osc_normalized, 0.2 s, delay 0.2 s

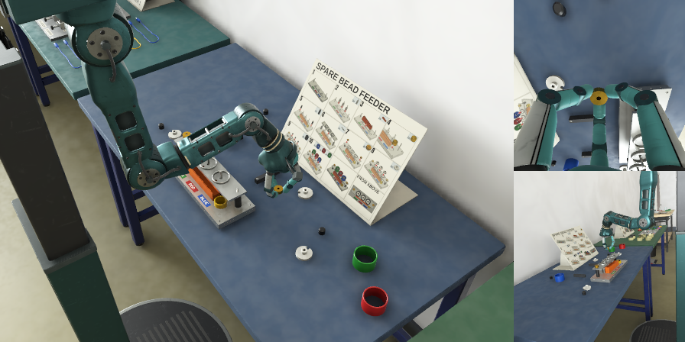R 419 -95 101, 1 -1 -100, -81 58 -1, 19, tips 0 -19 152, 15 9 152, -15 9 152. Base. Camera -162 -868 1078, 40 61 -69, 82 -57 -1

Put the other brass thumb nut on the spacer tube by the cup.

[-0.180, 0.161, 0.041, -0.003, -0.002, 0.045, 0.95, 0.000, 0.000, 0.000, 0.000, 0.000, 0.000, 0.000, 0.000, 0.000, 0.000, 0.000, 0.000]
